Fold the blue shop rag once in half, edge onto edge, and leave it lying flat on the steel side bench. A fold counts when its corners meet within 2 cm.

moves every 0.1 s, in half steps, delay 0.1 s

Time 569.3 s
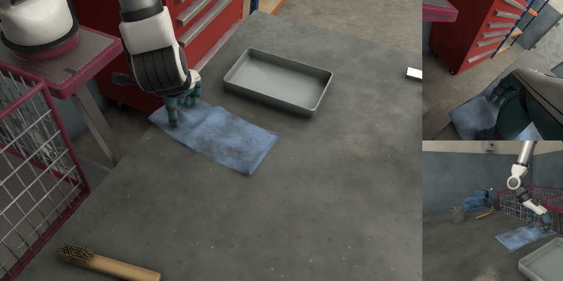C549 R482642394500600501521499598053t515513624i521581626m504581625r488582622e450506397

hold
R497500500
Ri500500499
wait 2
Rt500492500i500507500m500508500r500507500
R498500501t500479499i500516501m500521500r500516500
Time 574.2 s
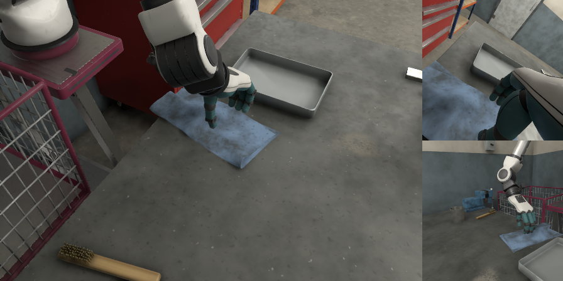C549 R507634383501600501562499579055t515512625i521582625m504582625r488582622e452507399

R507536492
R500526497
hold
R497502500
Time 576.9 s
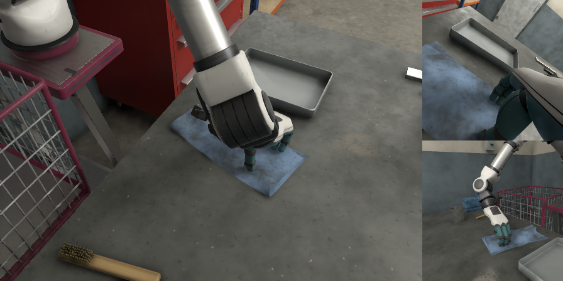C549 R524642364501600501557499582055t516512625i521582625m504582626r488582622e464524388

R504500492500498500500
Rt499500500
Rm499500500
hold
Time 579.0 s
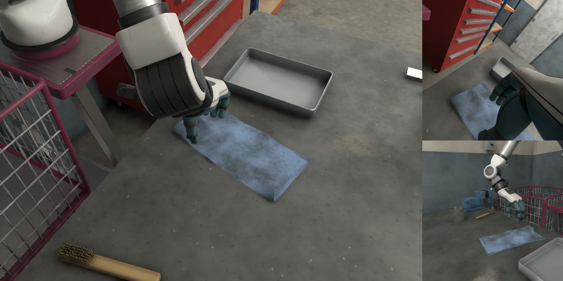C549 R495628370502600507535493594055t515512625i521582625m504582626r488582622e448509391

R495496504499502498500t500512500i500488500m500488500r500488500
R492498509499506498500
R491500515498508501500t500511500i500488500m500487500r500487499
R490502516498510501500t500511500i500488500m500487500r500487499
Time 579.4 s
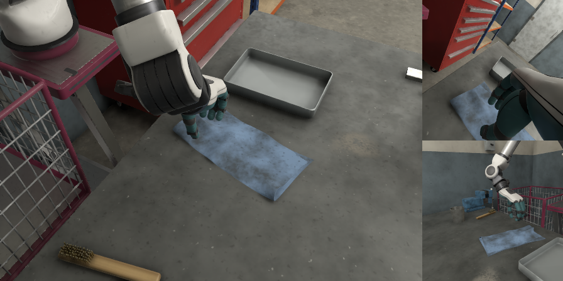C549 R494628372503600506537494593034t515522625i521571625m504571626r488571622e447508392

R491502517500510500500t500511500i500488500m500488500r500488500
R490502516500510500500t500510500i500494500m500494500r500495500
R491504517498508501500t500505500i500495500m500496500r500497500
R490504516498508501500t500502499i500498499m500498499
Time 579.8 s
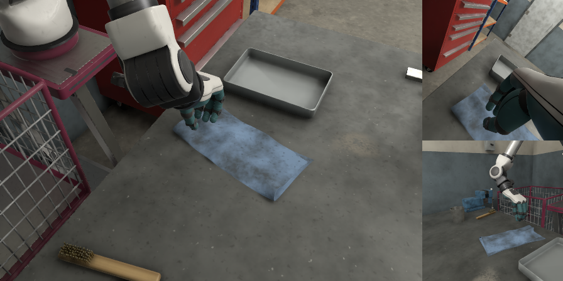C549 R492629375502600505543495590010t515534625i521560626m504559626r488560622e446506393

R490506516500508500500t501506498i500494499m500497499
R491506515500508500500t500501500i500499500m500500499
R493508513499508498500m500501500
R494510512499506498500
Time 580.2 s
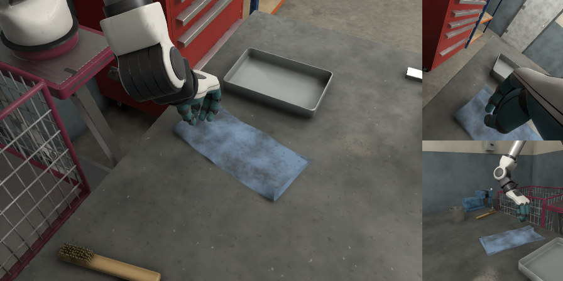C549 R491631378502600504548495587004t515537624i521556625m504557625r488558622e445504395

R493514508500504500500i500501500
R497516502
R497516500
R497516500
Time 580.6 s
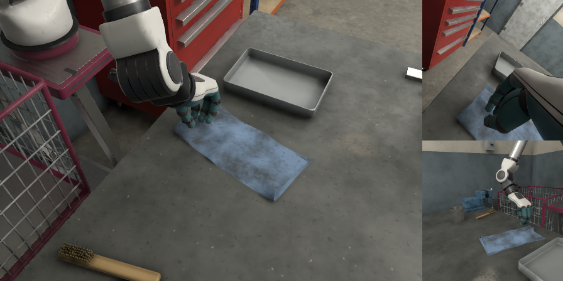C549 R490634380502600504551495586007t515536625i521557625m504558625r488558622e445505394

R497516500
R497518500
R497516500
R497516500
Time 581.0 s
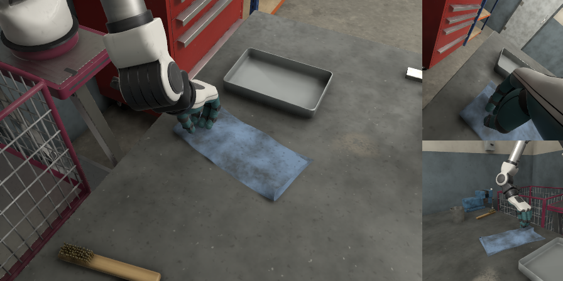C549 R490638380502600504550495586007t515536625i521557625m504558625r488558622e447507392

R499516498
R499514498
R497510500
hold
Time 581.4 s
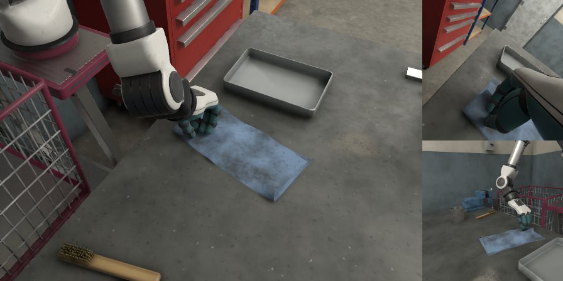C549 R490642380502600504550495586007t515536625i521557625m504558625r488558622e448509390

hold
hold
R498498501t500488500i500512500m500512500r500512500
R500498503t500476500i500524500m500523500r500519500
R501498504t500467500i500532501m500528501r500532500
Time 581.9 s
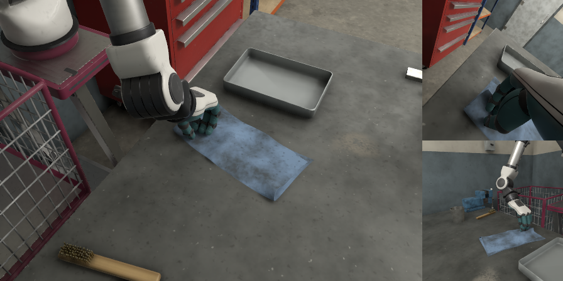C549 R490642380502600504551495586020t515530625i521564625m504565625r488565622e449510390

R502498506t500465499i500536499m500531501r500531501
R502498506t500475498i500525498m500523500r500524500
R501500504t500486498m500517499r500512499
R501500504r500508499
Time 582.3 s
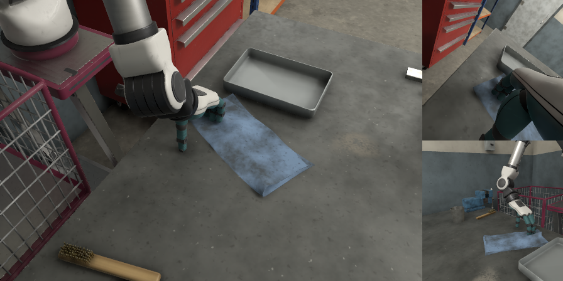C549 R491642381502600504550495586093t515492624i521603625m504598626r488599623e449510390

R502500506
R502498506
R502498506
R502498506
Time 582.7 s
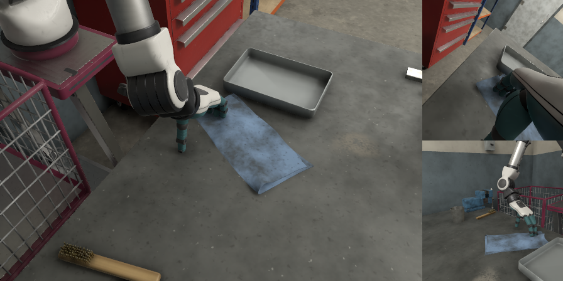C549 R492643382502600504551495586096t515488623i521606624m504606626r488607622e449510390

R502498506
R501498504
R502498506
R502498506
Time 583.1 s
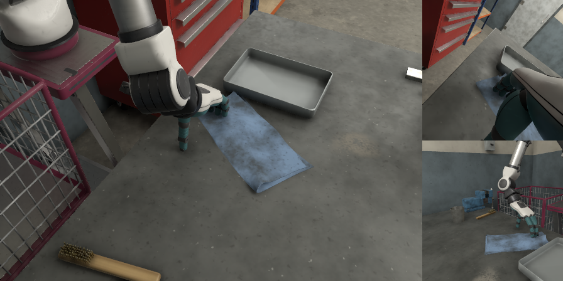C549 R493643383502600504551496586096t515488623i521606624m504606626r488607622e450510391

R502500506
R501500504
R502498506
R502498506
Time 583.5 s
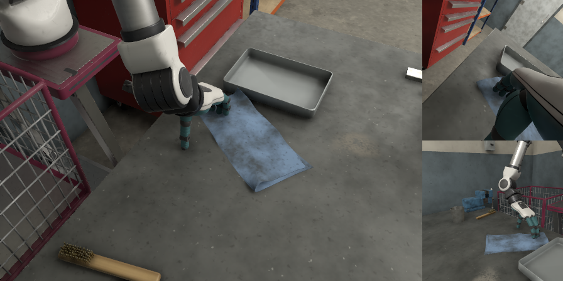C549 R493643385502600504551495586096t515487622i521606624m504606625r488607622e450510391

R502498506t501502501
R501498504
R501498504
R501498504t500503501
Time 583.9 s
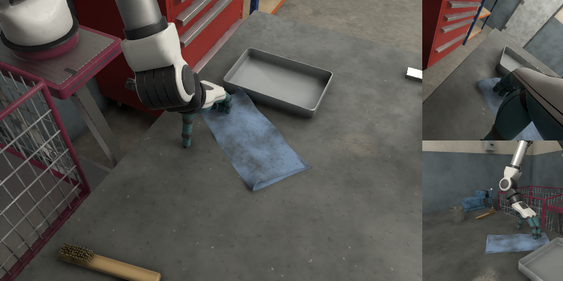C549 R494643386502600504551496586096t515486623i521606624m504606625r488607622e451510392

R501498507
R501498507
R502498506
R502498506
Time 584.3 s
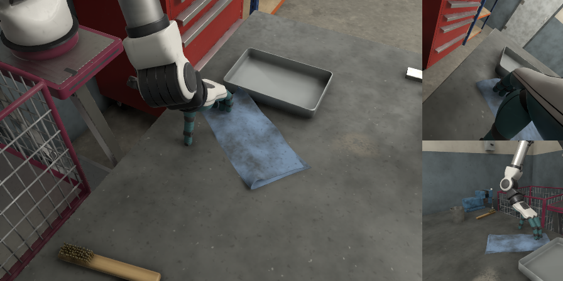C549 R495643387502600504551496586096t515487623i521606624m504606625r488607622e451510392

R502498506
R502498506m500501499
R502498506t500503500
R502498506t500503501
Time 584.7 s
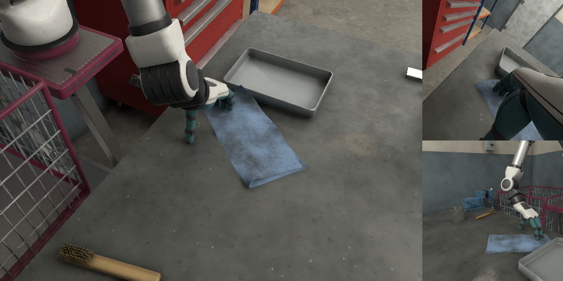C549 R496643388502600504551496586096t515487623i521606624m504606625r488607622e451510393

R501498504
R501498504m500499501
Rt500503500
hold
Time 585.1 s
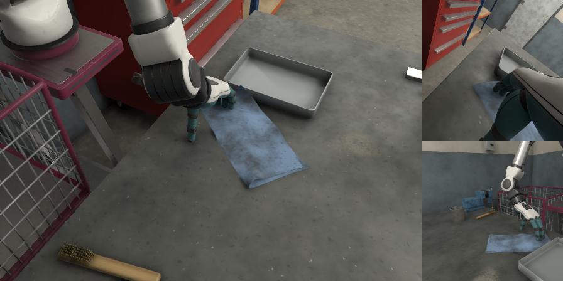C549 R496643389502600504551496586096t515488623i521606624m504607625r488607622e452509393

hold
hold
Rt500502501
R497492500t501503501
R497476500
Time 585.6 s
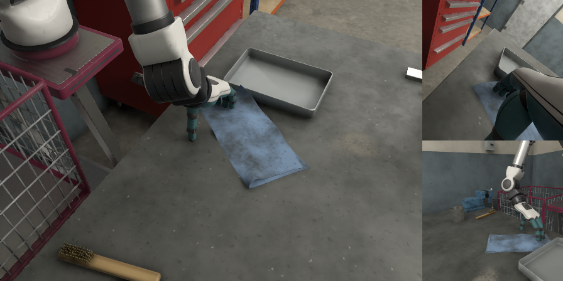C549 R497643390502600504551496586096t515490623i521606624m504606625r488607622e451509394

R497454500t500501500
R494428499t499497500
R484412500t499496500
R464414500t500497500
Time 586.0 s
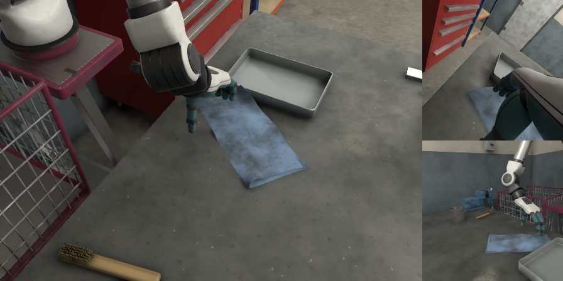C549 R496635390502600504550496586096t515491623i521606624m504606626r488607622e448504398

R449422500
R440438499
R440450499
R447464501
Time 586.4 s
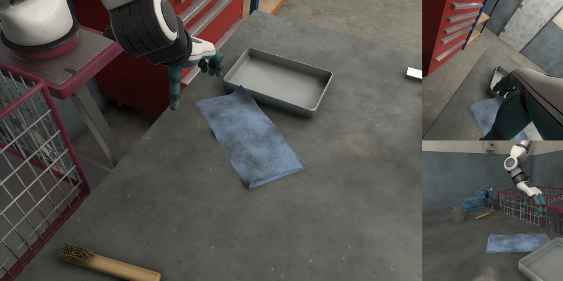C549 R486618390503600504551495586096t515488623i521606624m504606626r488607622e434493407

R462478500
R477488500
hold
hold
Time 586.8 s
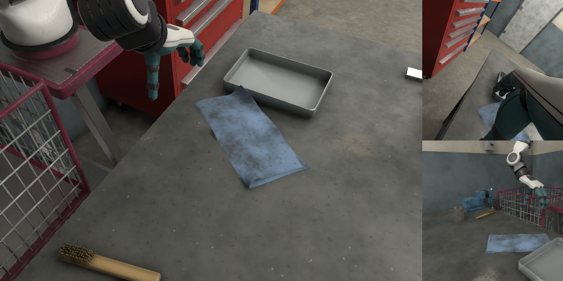C549 R480615390503600504551495586096t515488623i521606624m504606626r488607622e430491409

hold
hold
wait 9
R509500498500510500500t500511501i500490501m500493499r500493500
R522506498498518501500t500516501i500484501m500488500r500488500
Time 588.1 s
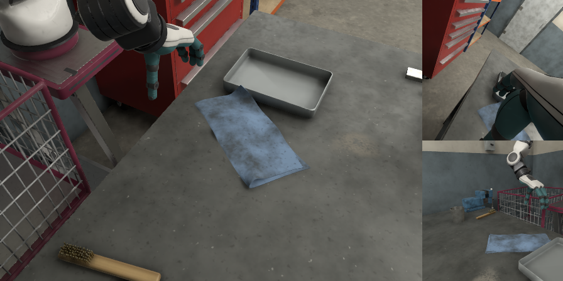C549 R480615390502600504551495586096t515489623i521605624m504606625r488606622e430491409

R536512500498526501500t500514501i500486501m500488500r500489500
R544516498498532501500t499512500i500488500m500487500r500489500
R550522499498536501500t499506500i500495500m500488500r500489500
R556528499497536500500t500505500i500496500m500495500r500490500
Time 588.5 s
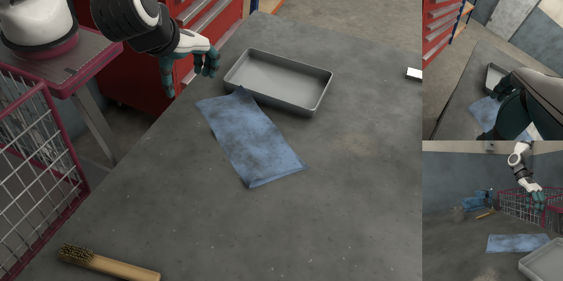C549 R488618390501600503567497574065t515507625i521586626m504589625r488591622e433492409

R558532499497536500500t500504500i500497500m500495500r500496500
R561534500497534500500t500506500i500496500m500499500r500497500
R563538499500530500500t500502500i500498500m500497500
R563542499500526500500t501507500i500495500m500497500
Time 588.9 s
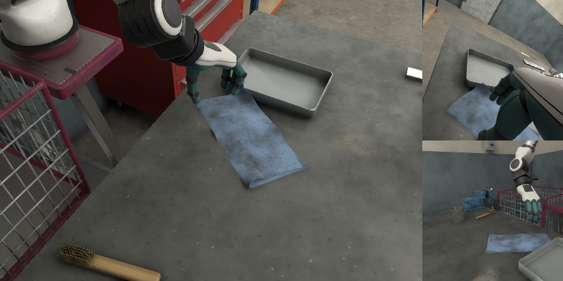C549 R501625390501600501583499556055t515513624i521582625m504583625r488583622e439495408

R560544498497522500500t500499500i500501500m500499500
R554546500497518500500i500501500
R534546498499512498500
R514546499t500498500
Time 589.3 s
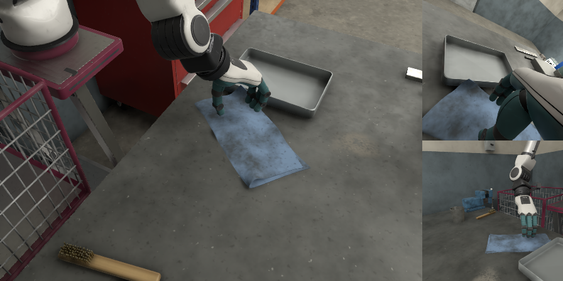C549 R513635390500600500590500543054t515513624i521581626m504582625r488583622e448501405

R500534497
R497526500
R497512500
R497502500
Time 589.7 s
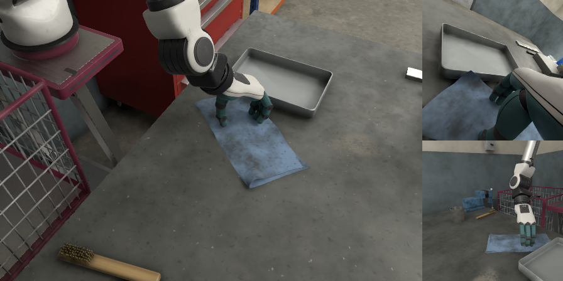C549 R514642390500600500591499542055t515512624i521581626m504582625r488582622e453506401

hold
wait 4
R497500500
hold
hold
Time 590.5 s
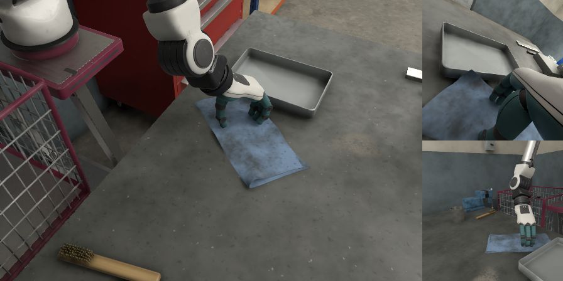C549 R514643390501600500591499542055t515512624i521581626m504582625r488582622e453507400

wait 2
R498500497
R494500489500496500500i500501500
R488500479500492500500
R483500465500486500500
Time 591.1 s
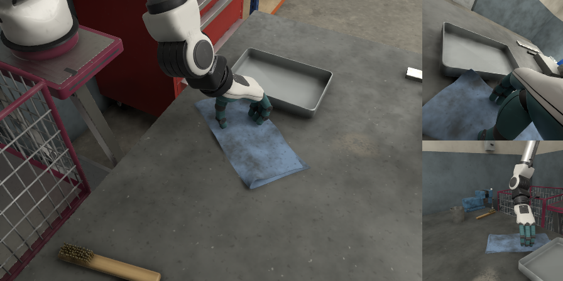C549 R513643389501600500590499544055t515512624i521582625m504582625r488582622e453507400

R479500458500482500500
R477500455500480500500
R477500455500482500500m499499501
R478500456500482500500
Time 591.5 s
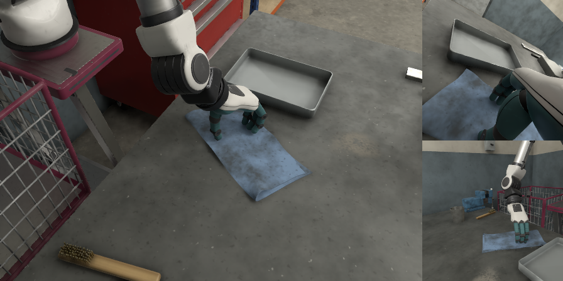C549 R510643381501600500584499555055t515512624i521582625m504582625r488582622e453509396

R480502462500484500500t499499500i500499500
R482502468500488500500m500499500
R486500476501490502500
hold
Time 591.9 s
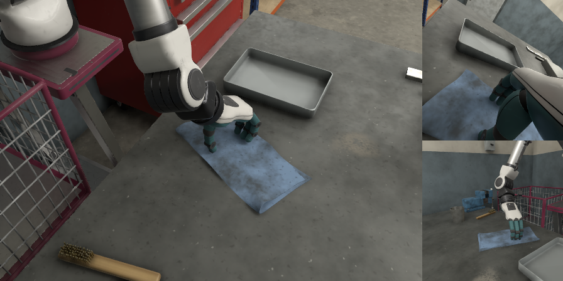C549 R506642374501600500578499563055t515512624i521582625m503582626r488582622e453511393

R495502494
hold
Rm501500500
hold
R497496500t500495500i500504500m501503500r500503500
R497482500t500481499i500517500m500517500r500515500
R496464498t501473497i500525498m500529498r500523500
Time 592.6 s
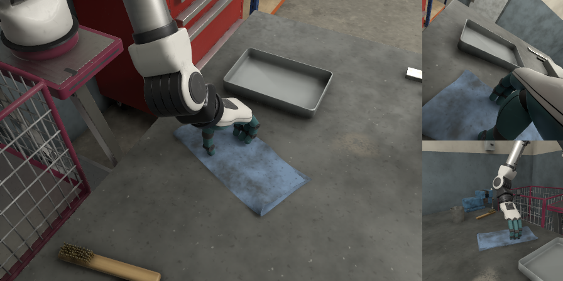C549 R506642373501600501577499564061t515509625i521584626m504584625r488585622e453512392

R493436498t501482498i500518498m500521499
R489414499500498500500t500493499m500508500r500509499
R471404502500494500500m500499501
R450412504498490501500i500499500
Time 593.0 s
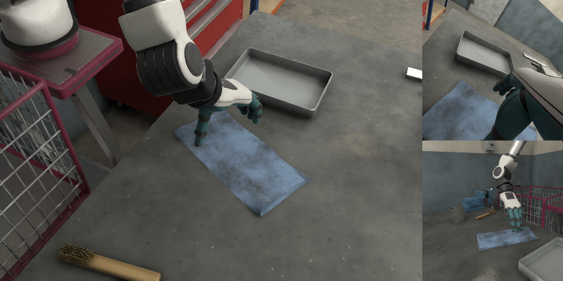C549 R505629373501600501576499565096t515487623i521607624m504608625r488606622e449505397

R429426508498486501500
R419440511500482500500
R410452513501480502500
R405460512501480502500
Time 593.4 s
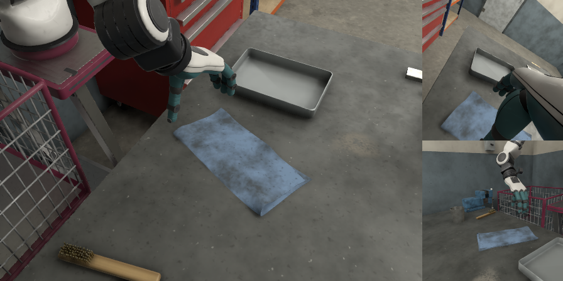C549 R491615374501600500569500573096t515487623i521606624m504607626r488606622e437495405

R409470511501480502500
R413478510500482500500
R428486509498484501500
R444490506500488503500
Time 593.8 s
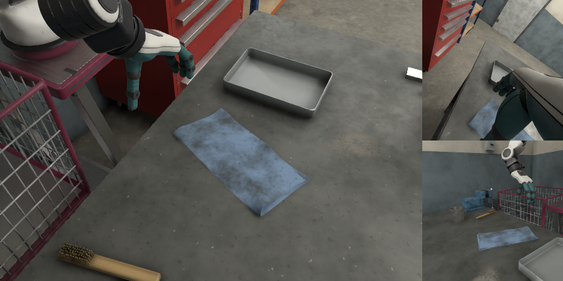C549 R473609377501600499559500581096t515487623i521606624m504607626r488606622e428490410

R466494502501492502500
R484496500
hold
hold
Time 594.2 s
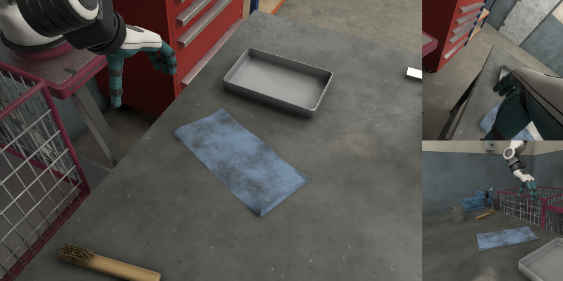C549 R467609377500600499555500584096t515487623i521606624m504607626r488606622e424489411

hold
hold
hold
hold
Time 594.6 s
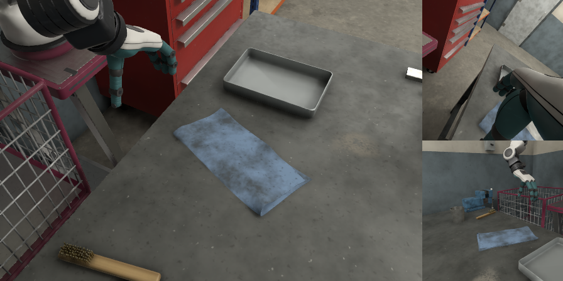C549 R467609377500600499555500584096t515487623i521606624m504607626r488606622e425489411

hold
hold
hold
hold
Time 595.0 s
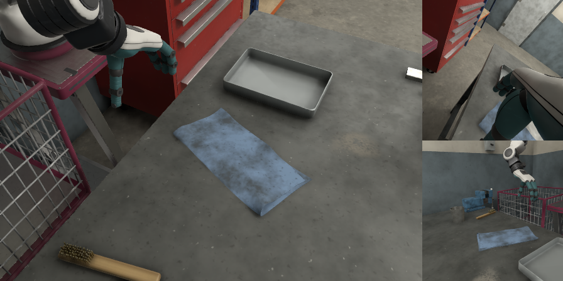C549 R467609377500600499555500584096t515487623i521606624m504607626r488606622e425489411

done
